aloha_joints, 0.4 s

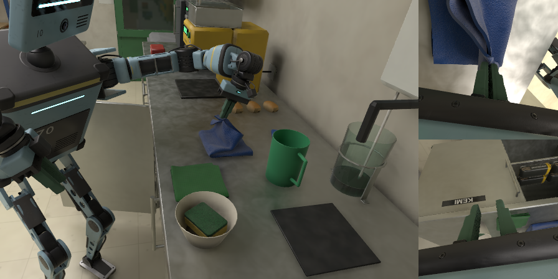R joints 129 63 -75 132 -81 78 -159, 423 -184 130, 29 37 -89, -78 62 0, 26. L joints 133 56 -91 72 -67 110 -24, 525 404 110, -23 -25 -94, -68 -65 34, 3. Torso joints 366. Camera 944 -434 568, -42 74 -52, 85 53 8
[2.322, 0.978, -1.593, 1.259, -1.174, 1.913, -0.427, 0.03, 2.250, 1.092, -1.312, 2.306, -1.410, 1.356, -2.780, 0.24, 0.366]

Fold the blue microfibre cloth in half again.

[2.265, 0.955, -1.622, 1.161, -1.253, 1.838, -0.544, 0.00, 2.249, 1.092, -1.313, 2.306, -1.411, 1.355, -2.780, 0.24, 0.366]
